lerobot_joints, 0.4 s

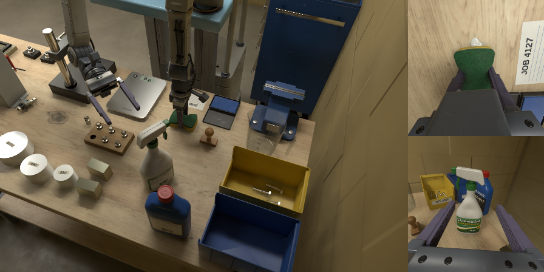R joints -16 55 103 132 62 16, 820 134 229, 52 83 -21, 85 -53 0, 80. L joints 8 53 122 0 5 -94, 623 231 20, 0 0 -100, -100 -6 0, 43. Torso joints 880. Camera 1284 536 891, -57 -19 -80, -35 94 2
{"right_j1.pos": -15.8, "right_j2.pos": 55.3, "right_j3.pos": 103.0, "right_j4.pos": 132.1, "right_j5.pos": 62.5, "right_j6.pos": 16.0, "right_grip.pos": 100, "left_j1.pos": 7.6, "left_j2.pos": 52.9, "left_j3.pos": 121.8, "left_j4.pos": -0.2, "left_j5.pos": 5.3, "left_j6.pos": -94.1, "left_grip.pos": 54, "t1.pos": 880.1}

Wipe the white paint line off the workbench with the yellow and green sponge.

{"right_j1.pos": -15.7, "right_j2.pos": 55.3, "right_j3.pos": 103.0, "right_j4.pos": 132.1, "right_j5.pos": 62.5, "right_j6.pos": 16.1, "right_grip.pos": 100, "left_j1.pos": 1.8, "left_j2.pos": 53.1, "left_j3.pos": 122.0, "left_j4.pos": 0.9, "left_j5.pos": 5.0, "left_j6.pos": -89.5, "left_grip.pos": 52, "t1.pos": 879.8}
